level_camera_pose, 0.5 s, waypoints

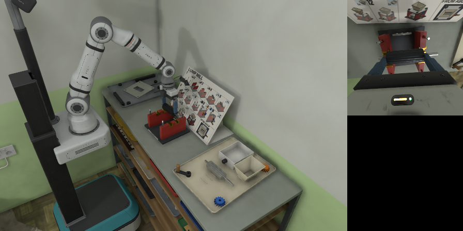R -24 864 1243, 4 100 -6, 57 -8 -82, 102. Base. Camera 1018, 0 60 80, 100 0 0
R494716561504600494557492418102 B500500500

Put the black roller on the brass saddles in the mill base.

R494720561504600494557492418092
